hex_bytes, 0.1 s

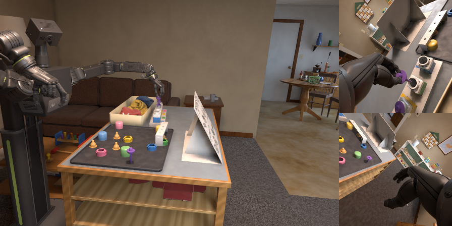R -376 188 729, 0 100 0, 98 0 18, 56, tips 13 5 105, 20 74 105, 5 74 105, -9 34 55, -18 33 50. L -63 330 1586, 0 100 0, -88 0 48, 7, tips 12 -30 104, 20 -51 105, 5 -48 105, -9 -36 47, -18 -35 43. Base. Camera 521, 1 27 96, 100 -4 0

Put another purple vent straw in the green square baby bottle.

8008008008008008004CD80080080080080080080080080080080080080080080080580983181880B801FFF800800800800800800800800800800800800800800800800800800
